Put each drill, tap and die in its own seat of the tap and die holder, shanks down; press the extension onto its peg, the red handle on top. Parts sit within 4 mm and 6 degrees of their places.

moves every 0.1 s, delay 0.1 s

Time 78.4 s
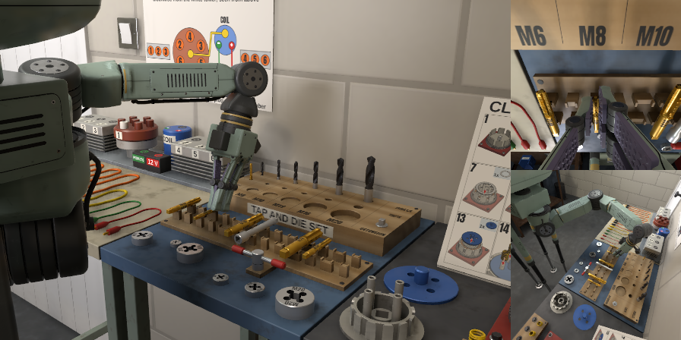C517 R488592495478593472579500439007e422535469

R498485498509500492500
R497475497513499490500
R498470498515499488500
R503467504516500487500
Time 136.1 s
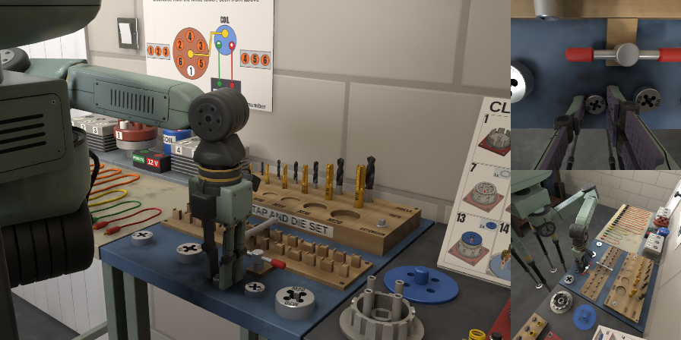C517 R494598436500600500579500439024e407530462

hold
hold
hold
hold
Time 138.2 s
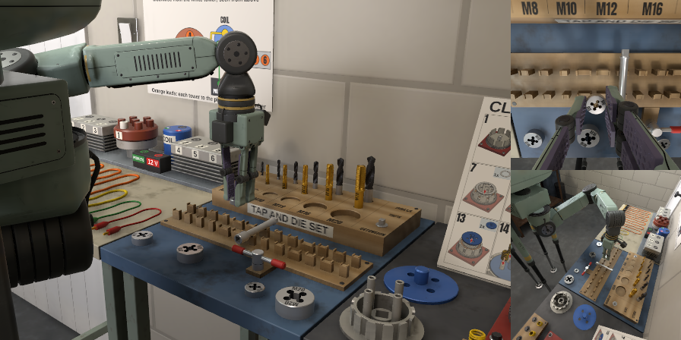C517 R499580478500600499579499439023e410531463

R508500550
R508501549
R508501548
R508501543
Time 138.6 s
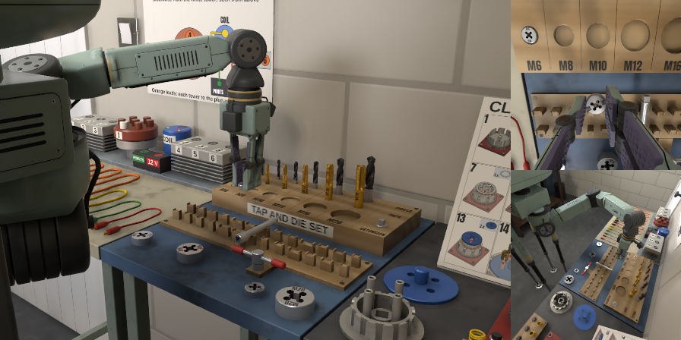C517 R502580499500600499579499439023e418533467

R506503536
R505506531
R504510523
R503514515
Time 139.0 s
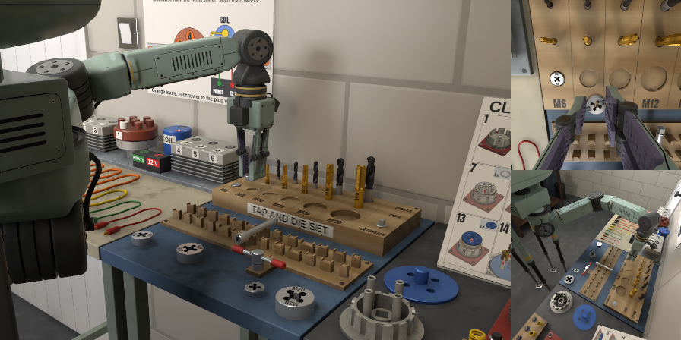C517 R504581514500600499579499439023e427535470

R502514507
R501511503
R501506501
hold
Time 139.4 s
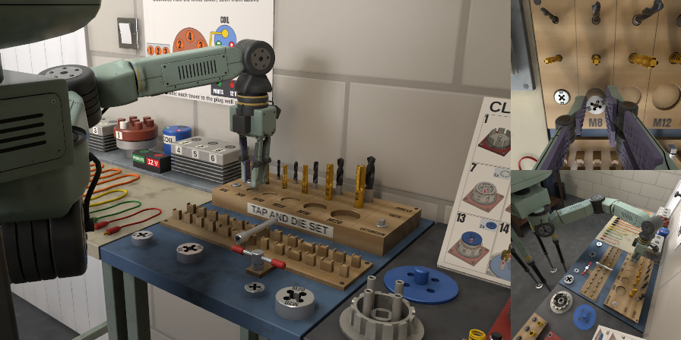C517 R505587519500600500579500439023e429538471

hold
hold
R500503500
R501505501
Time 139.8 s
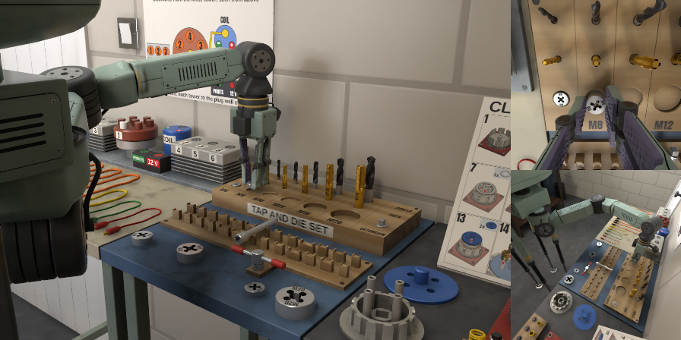C517 R505587519500600500579500439023e429538471

R501507501
R501506500
hold
R500502500500499500515
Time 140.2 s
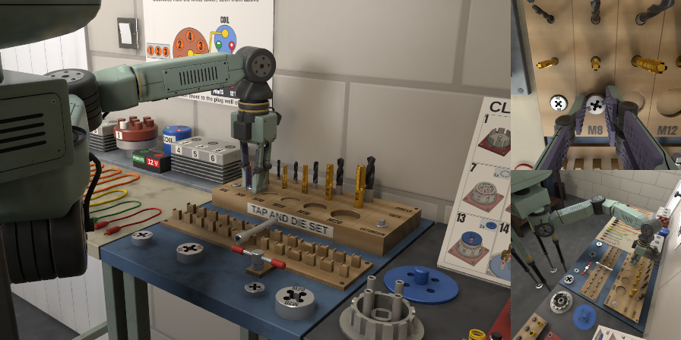C517 R505590519500600500579500439023e429539472

R500501500500500500507
R500501500500500500500
hold
hold
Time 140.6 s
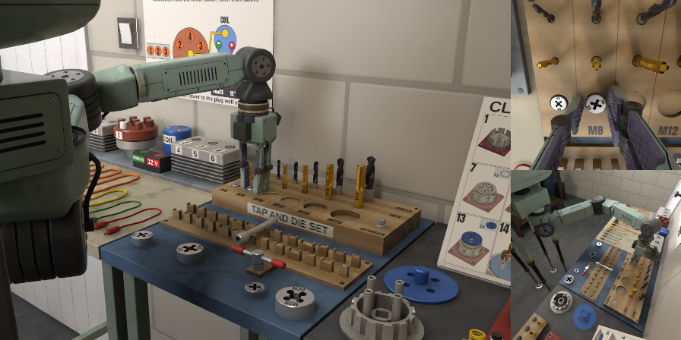C517 R505590519500600500579500439030e429539472

hold
R500500500
R501494499
R501487497
R501482486
R500482474500500500512
R500488461
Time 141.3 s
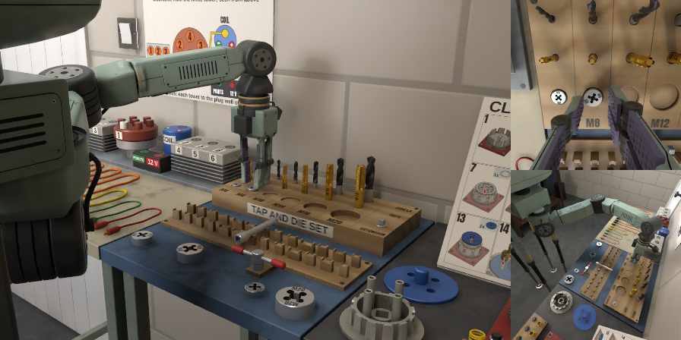C517 R506585516500600500579500439030e428537471

R500496452
R500500448
R500500448
R501500447
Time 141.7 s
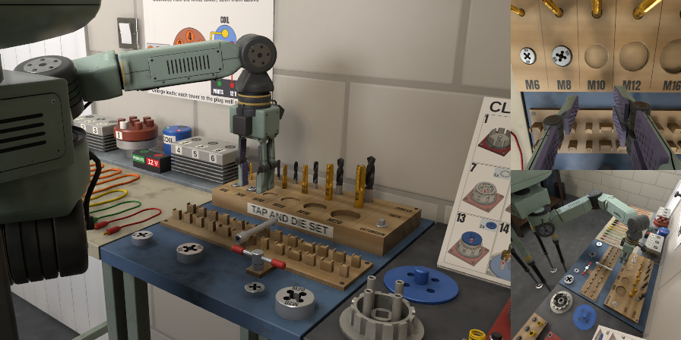C517 R506582498500600501579500439042e421533468

R501500446
R500500446
R499500446e494495496
R500499448e498496498
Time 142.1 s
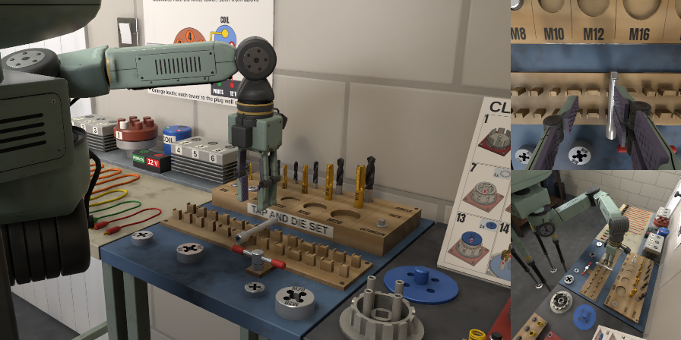C517 R506582476500600501579501439042e417530466

R500499447
R500500446
R500500447
R501500448e510494501
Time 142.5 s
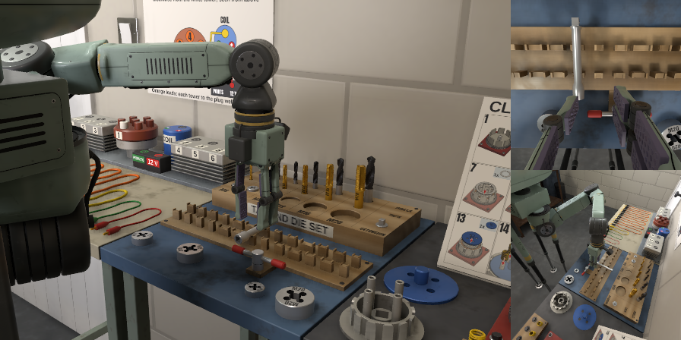C517 R506582454500600501579501439042e416528465

R501501454e515508508
R501505460e517511509
R501510469e514505506
R501515479e510503504
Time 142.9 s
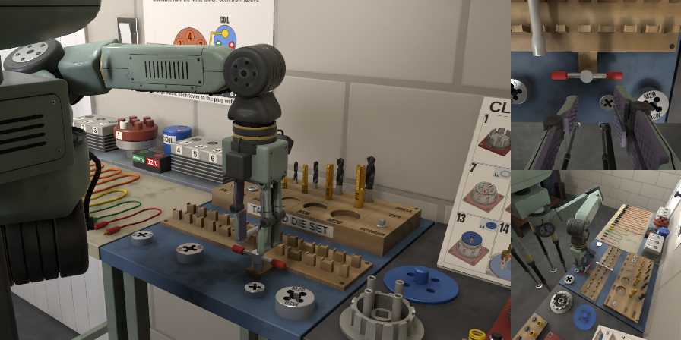C517 R506583435500600501579500439042e422528467

R501517489
R500515495
R500511498
R500505500
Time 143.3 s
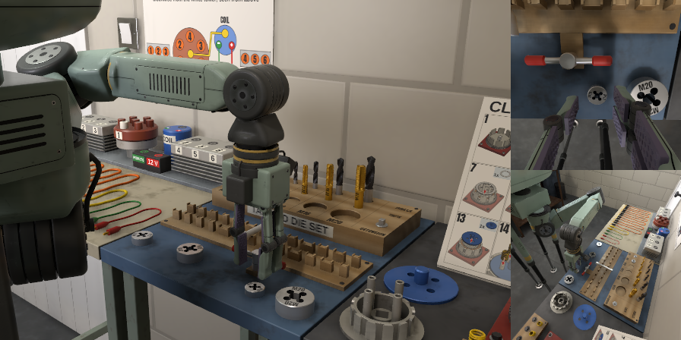C517 R507589429500600500579500439042e425529468

hold
hold
hold
R500505500
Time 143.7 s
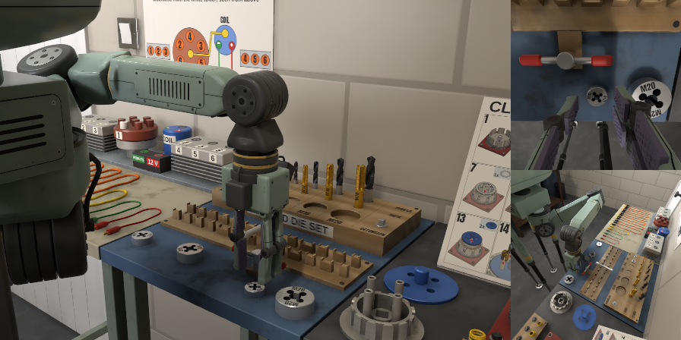C517 R507591429500600500579500439042e425530468

R500511499
R500514498
R500513498
R500510499
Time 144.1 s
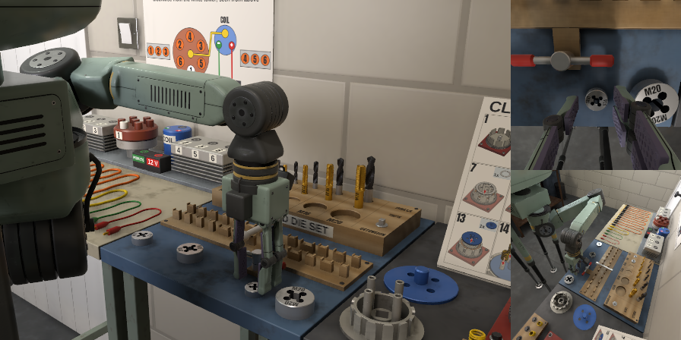C517 R507595428500600500579500439042e426531469

R501507500
hold
hold
hold
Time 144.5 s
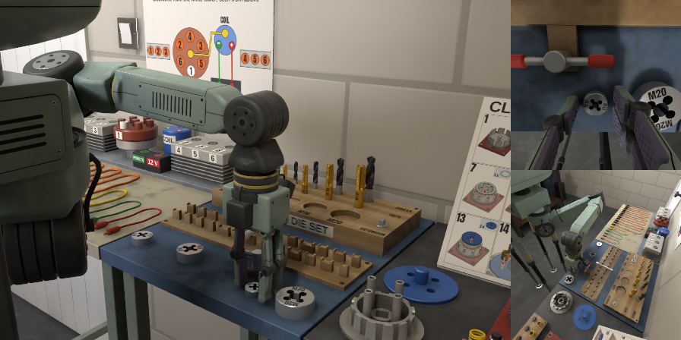C517 R507597428500600500579500439042e426532469

R500500500500500500476
hold
hold
hold
hold
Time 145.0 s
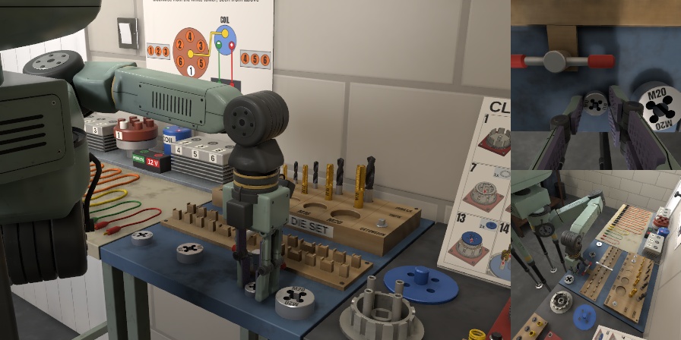C517 R507597428500600500579500439029e426532469

hold
hold
hold
hold
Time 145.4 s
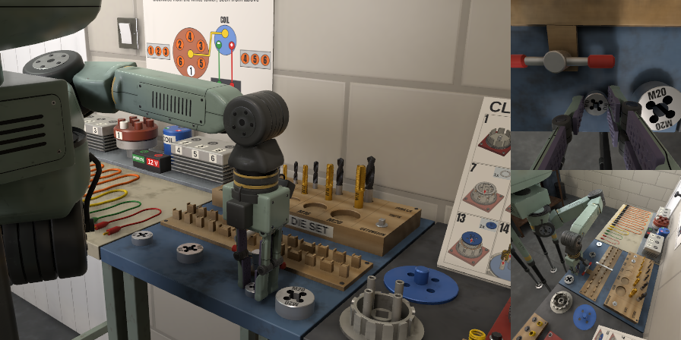C517 R507597428500600500579500439028e426532469

hold
R500497500
R500491500
R500483500
R501475501
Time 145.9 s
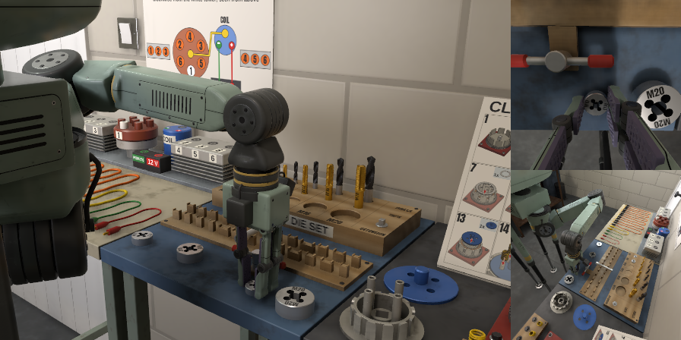C517 R507595428500600500579500439028e426530468

R502468507
R502464519
R502472532
R503484543
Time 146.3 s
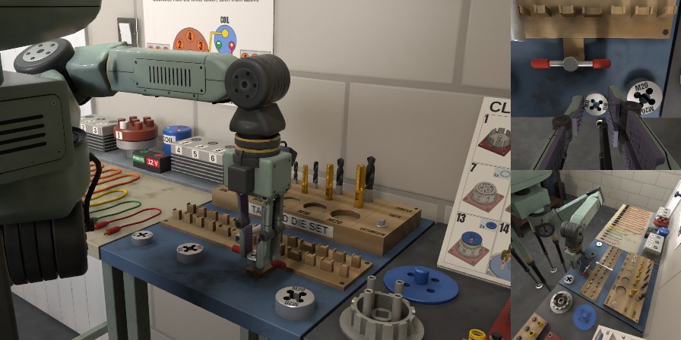C517 R507583431500600500579500439028e424527467

R504494549e492513503
R504499549e495514504
R504501549e497508502
R506501550e500506502
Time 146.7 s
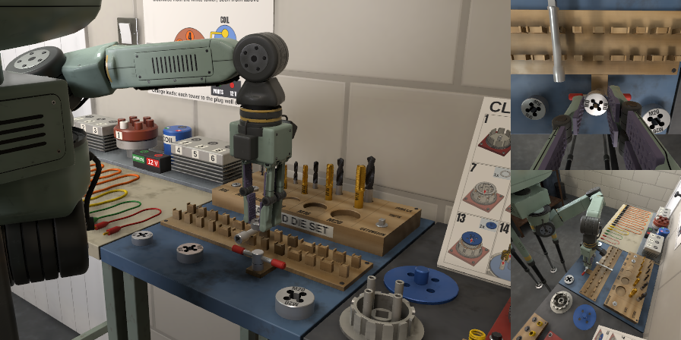C517 R509579450500600499579499439028e421531467

R506501550
R506501549
R505500549
R504500550
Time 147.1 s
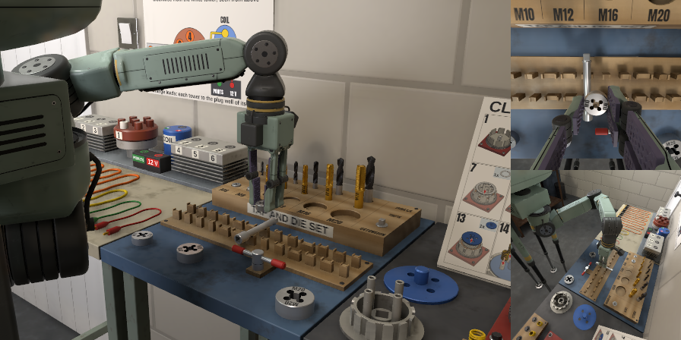C517 R511579471500600499579500439028e422534468

R503501551
R503502550
R504501547
R505501544
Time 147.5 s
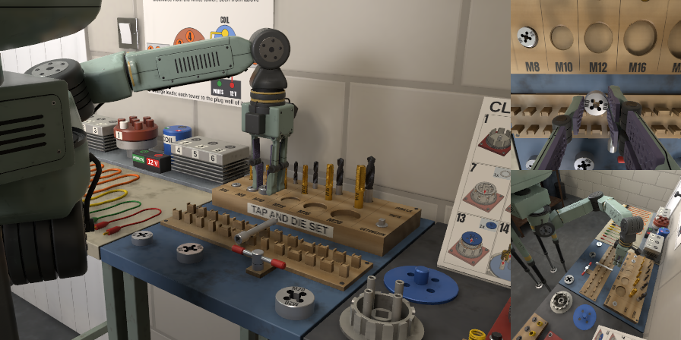C517 R512579494500600499579500439028e428536470

R505503537
R504508531
R503512522
R503514513
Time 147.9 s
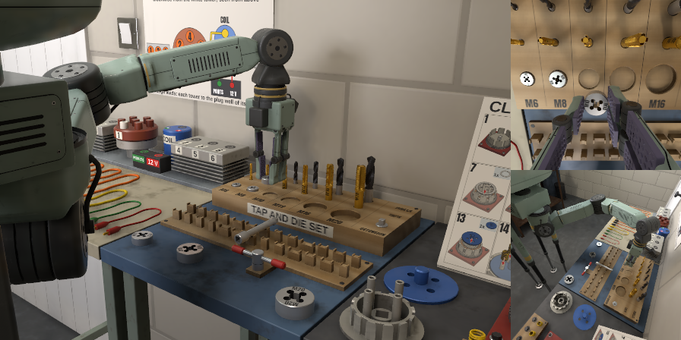C517 R513581508500600499579500439028e432537472

R502513507
R501511503
R500507501
R500503500
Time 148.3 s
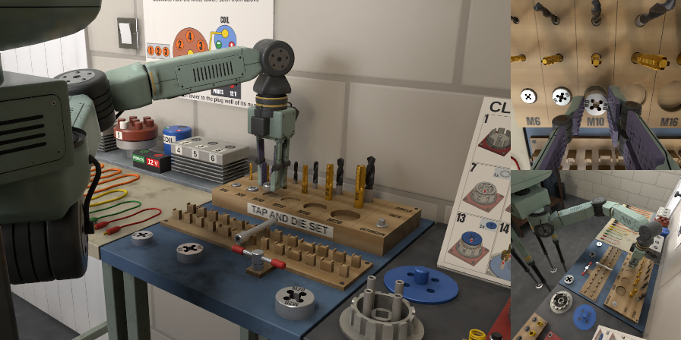C517 R514586511500600500579500439028e434539472

hold
hold
R500502500
R500505501
R500507501
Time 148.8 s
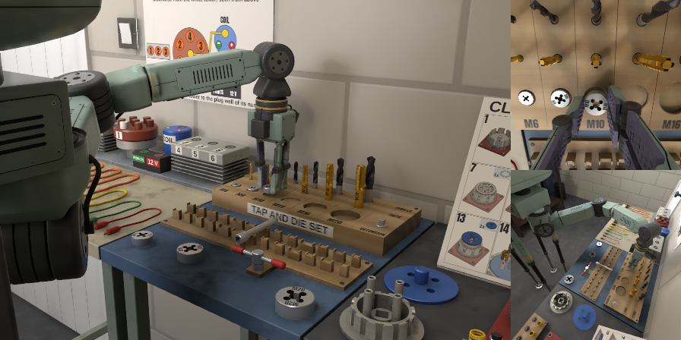C517 R514587511500600500579500439028e434540473

R500507500
hold
R501502500500500500515
R501501500500500500507
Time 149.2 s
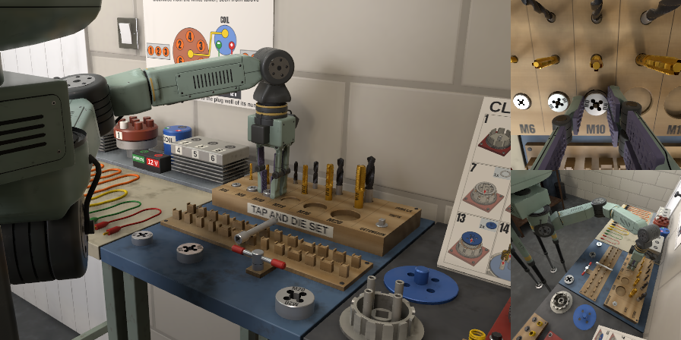C517 R514589512500600500579500439028e433541473

hold
hold
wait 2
R500499500
R499493499
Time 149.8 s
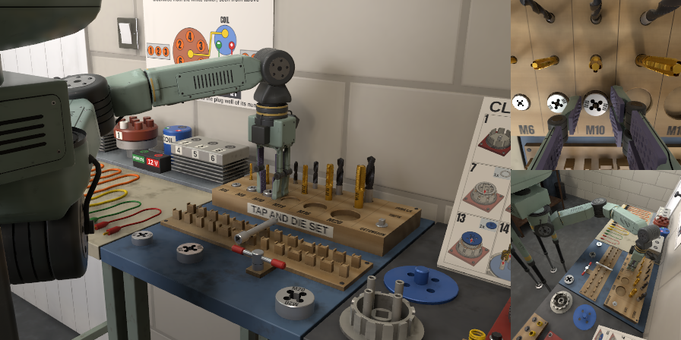C517 R514590512500600500579500439035e434541473

R497486498
R488482492
R478482486500500500515
R466487478
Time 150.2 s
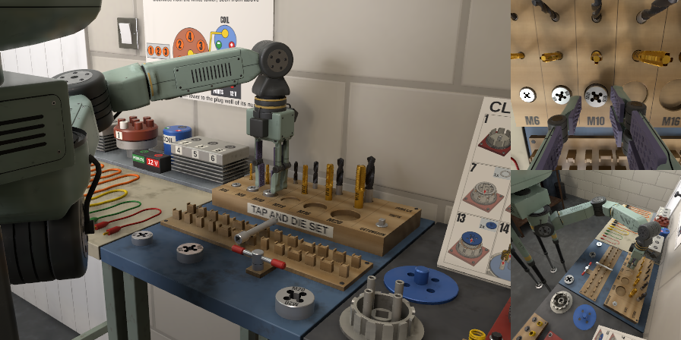C517 R512585510500600500579500439035e432539472

R459494473
R454498470e448503484
R453499469e450505482
R454499470e452495476
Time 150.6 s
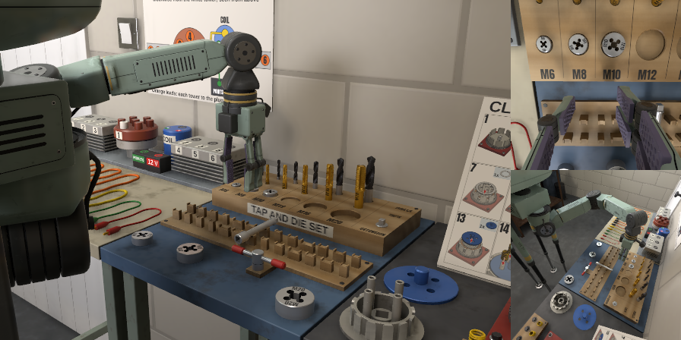C517 R497581500500600501579500439050e414537467

R454500470e453487470
R454500469e454490467
R454500469
R456500471
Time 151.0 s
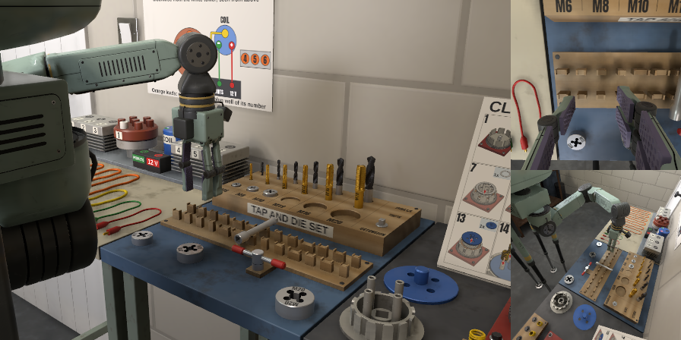C517 R475581485500600501579501439050e389535451

R459501474
R465505477
R472510481
R481516488
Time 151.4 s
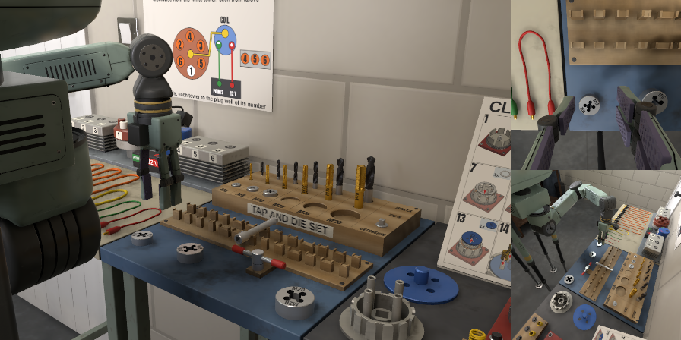C517 R461582476500600501579500439050e379537441

R489518493
R495516497
R499511499
R500505500
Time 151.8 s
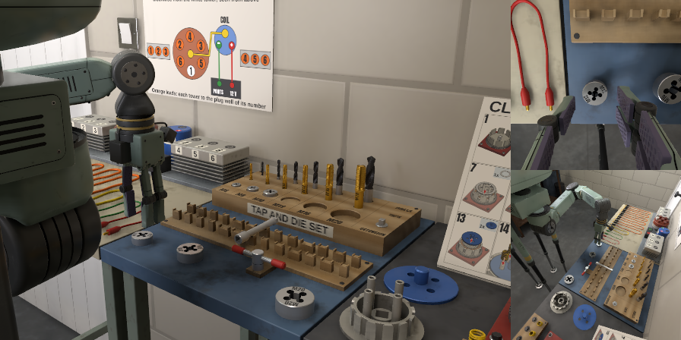C517 R455588472500600500579500439050e373541436

hold
hold
R500506501
R500511501
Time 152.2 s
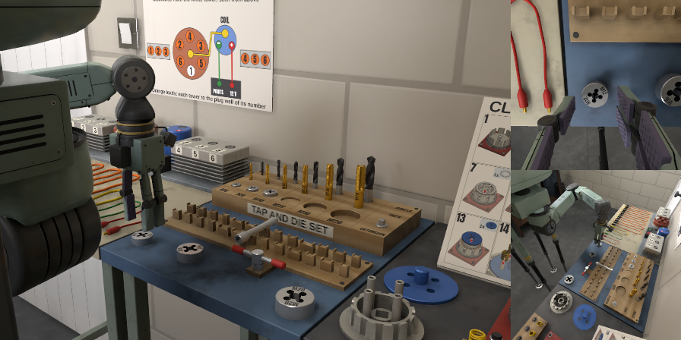C517 R455590472500600500579500439050e373542436

R500514501
R500513500
R500510500
R500507500
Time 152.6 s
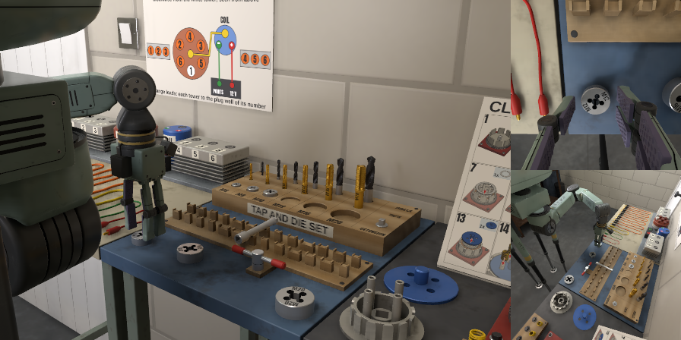C517 R455595472500600500579500439050e373544437

hold
hold
hold
R500500501500500500476
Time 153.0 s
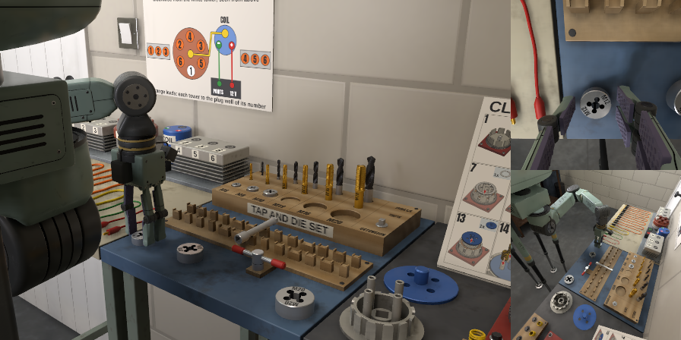C517 R455597472500600500579500439050e373545437

hold
R500500500
hold
hold
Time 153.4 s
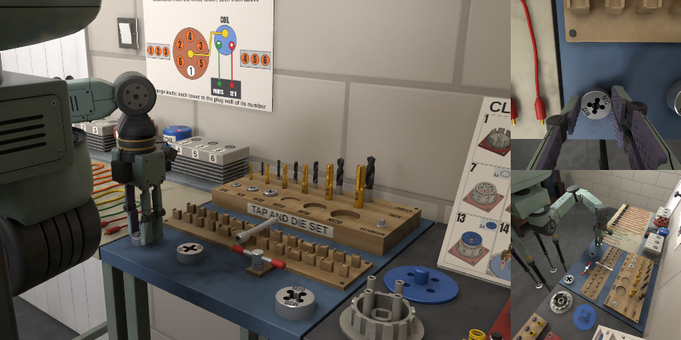C517 R455597472500600500579500439037e373545437

hold
hold
hold
hold
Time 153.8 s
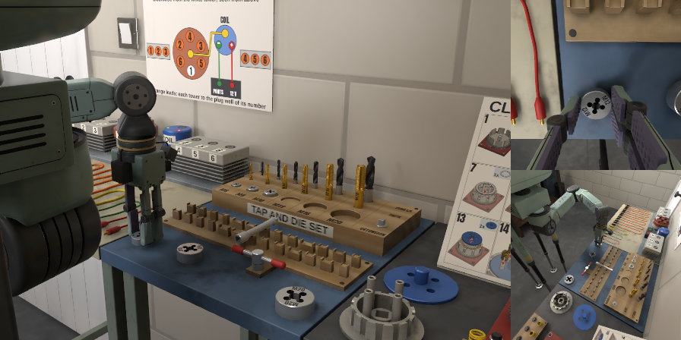C517 R455597472500600500579500439037e373545437

hold
R500497500
R500491500
R499482499
R499474499
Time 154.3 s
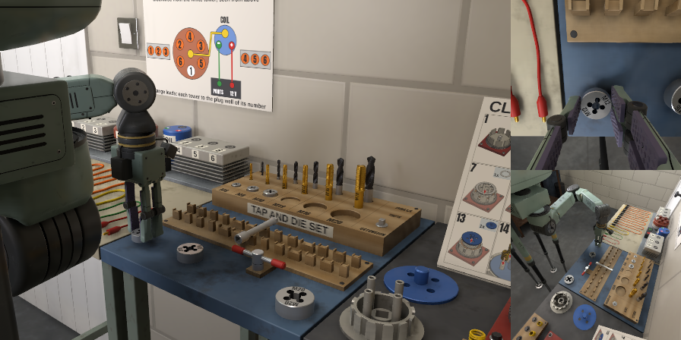C517 R455593472500600500579500439036e373543436

R506468503
R518464508
R530472513
R541485518
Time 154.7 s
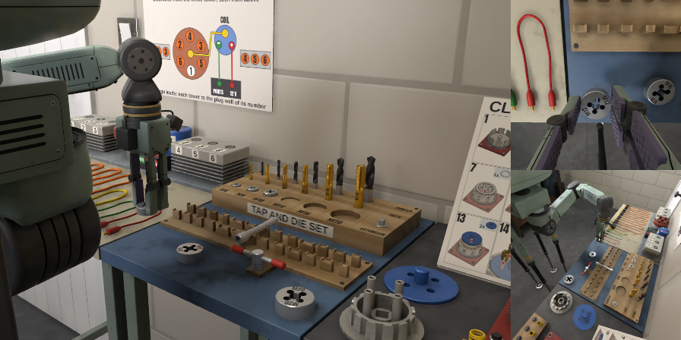C517 R460581474500600500579500439036e376537439

R546496520
R548499522
R547499522
R548498522
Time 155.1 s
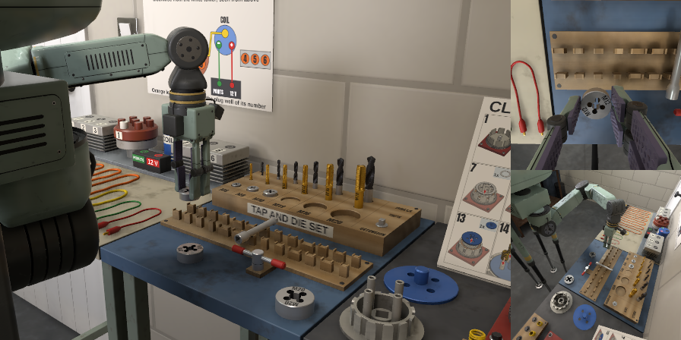C517 R479579483499600499579500439036e392532453

R548499522e543500525
R547499522
R547501521
R546501520
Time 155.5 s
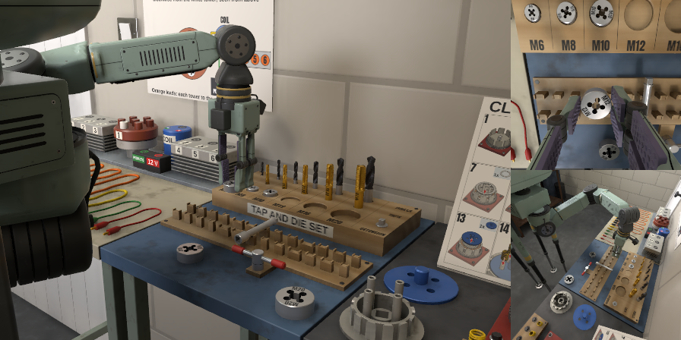C517 R499578492499600499579500439036e412531464

R544500519
R539500518
R533503515
R528508513
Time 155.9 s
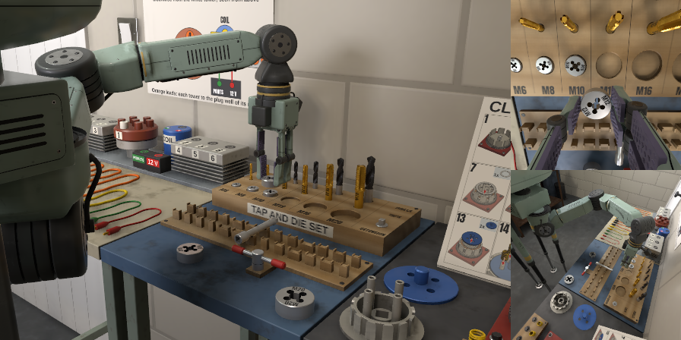C517 R518578501499600499579500439036e434531470

R521512510
R512515506
R506514503
R502511502
